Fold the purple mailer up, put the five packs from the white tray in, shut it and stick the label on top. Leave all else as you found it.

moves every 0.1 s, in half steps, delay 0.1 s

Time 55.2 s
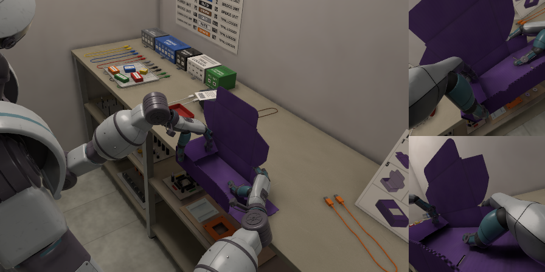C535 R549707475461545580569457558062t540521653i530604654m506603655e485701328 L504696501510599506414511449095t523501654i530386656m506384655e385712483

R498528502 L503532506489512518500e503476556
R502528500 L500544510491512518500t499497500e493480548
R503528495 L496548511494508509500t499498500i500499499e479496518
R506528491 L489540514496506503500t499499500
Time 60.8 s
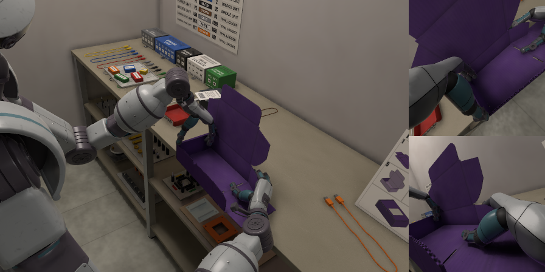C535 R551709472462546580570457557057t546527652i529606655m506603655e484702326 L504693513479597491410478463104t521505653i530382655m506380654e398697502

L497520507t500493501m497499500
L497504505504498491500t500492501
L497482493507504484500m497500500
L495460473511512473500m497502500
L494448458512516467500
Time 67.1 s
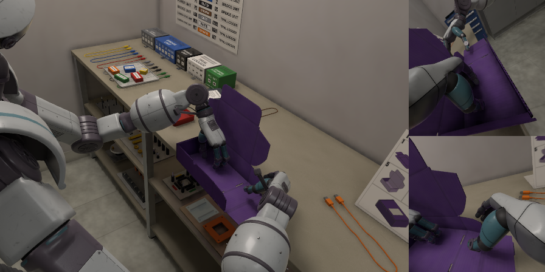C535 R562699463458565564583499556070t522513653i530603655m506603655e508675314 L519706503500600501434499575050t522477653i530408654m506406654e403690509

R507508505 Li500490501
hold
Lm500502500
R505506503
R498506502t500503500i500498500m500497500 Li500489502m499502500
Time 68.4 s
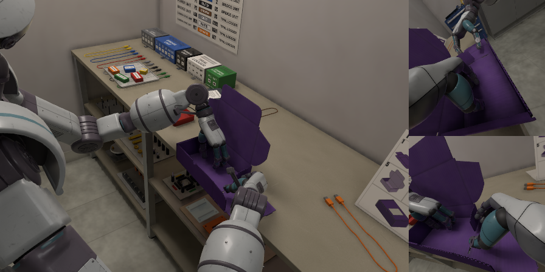C535 R541699463459565564584500554055t521520653i530597655m506594655e502678307 L519706503500600500434500575049t522477653i530408655m505407654e403690509

R459506563500518502500t501508499i500494499m500497499
R475504562500528500500t500507500i500495500m500497500 Lt499500500
R491504559498536500500t499497501i500502501m500501501
R502504551498538500500e442572579
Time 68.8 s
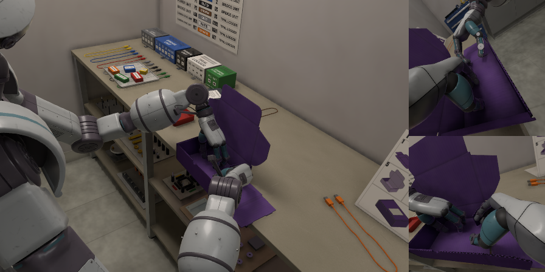C535 R533699474468564570591500541041t522529652i530589654m506591654e494691317 L519706503499600501434499575049t522476654i530407655m505407654e403689509

R510504539500532500500i500505501 Lt499501500i500487501
R512504520i500504501
R510504488500492500500 Lt499501500
R510502457498472500500i501502500 Lt499502500
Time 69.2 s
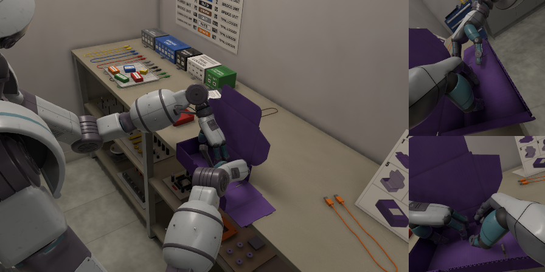C535 R534699480480564574597500525050t521523653i530594655m506593655e485702329 L519706503500600501434499575049t521476653i530407655m505407654e403690509

R514502436498460500500
R522500424500460500500i501500499 Li499488501
R536502412500468500500i500499500 Lt499502500
R548500399500478502500
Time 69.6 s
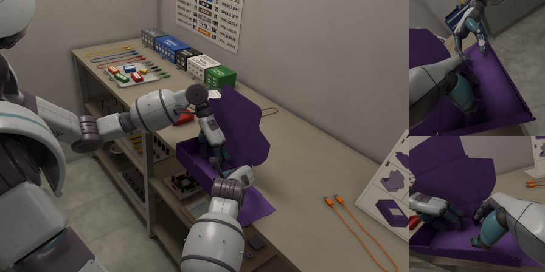C535 R535698467464565567588500548051t521523653i531595655m506593655e496687313 L519706503500600500434499575049t521477653i530407654m505407654e403690509

R552502392i499499500 Lt499502500m501500500
R545504394 Li500487501
R510510406
R474512430 Lt499502500
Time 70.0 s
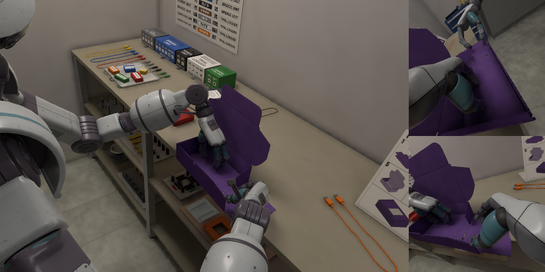C535 R543697446459565564584500554050t521523653i530593655m506593655e501669293 L519706503500600500434500575049t521477653i530408654m506407654e403690509

R449518469 Li500486501
R451518508
R473518542 Lt499502501
R504514560e512542553
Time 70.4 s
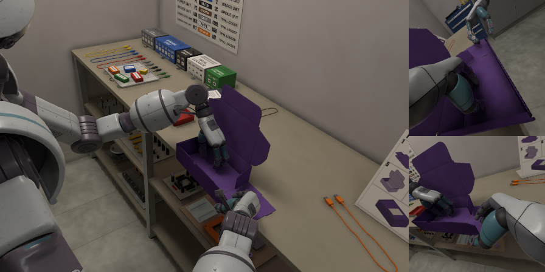C535 R533700441459565564584500554050t521523653i530593655m506593655e496664283 L519706503500600500434500575049t521477653i530407654m506407654e403690509

R533510565e525538564
R547504564 Lt500503501i500486502
R545500565
R530498570500500500500
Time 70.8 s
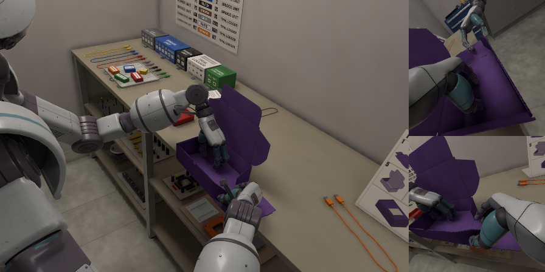C535 R539700453458564564584500554051t520522653i530593655m506593655e499672294 L519706503500600501434499575049t521477653i530408654m506407654e403690509

R510498573 Li500485501
R490500573500496500500t502502500 Li500484501
R473500568500492500500
R463502560500486500500t503502500
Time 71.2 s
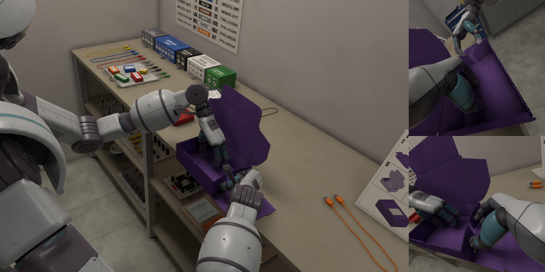C535 R539699466457564563583500556051t520522653i529593655m506593655e503679308 L519706503500600500434500575049t521477653i530408655m506407654e403690509

R459506549500478500500
R460506536500474500500
R466506523500474500500i501500500 Lt499504501i500484501
R476504513500480500500
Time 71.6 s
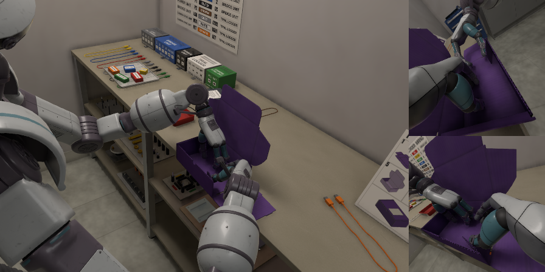C535 R529699475448564556573500568049t522524653i530593655m506593655e505680317 L519706503500600500434500575049t522477653i530408655m506407654e403690509

R491504506 Lt499504500
Rt501499501
Ri499500500 Li500483501
Rt500498501
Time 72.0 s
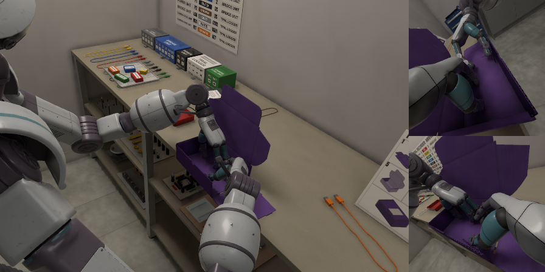C535 R526699475444564553568500573049t522524653i530593655m506593655e507680319 L519706503500600500434500575049t521477653i530408655m506407654e403690509

Rt500499500
R512504500498504500500t500495500i500503500m499504500
R523504492498512500500t500490499i500507500m499508499 Lt499505501
R542500477500522502500t500486499i500510500m499513499 Li500483500
R557498460500530502500t500483499i500511500m500516499
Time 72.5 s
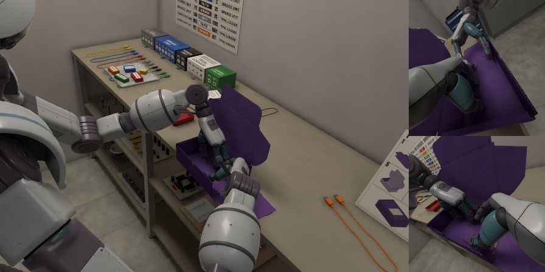C535 R528699475446565554571500571056t522520654i530596655m505596655e507680318 L519706503500600500434500575049t521477653i530407655m506407654e403690509

R560496440502528498500t500481499i500511500m500518499 Li500483500
R551498419501522494500t500481498i500511500m501517499e478472419
R524500414503518483500t500481498i500512500m501508501e466472407
R493500420504514471500t499490499e448486408 Lm499500500
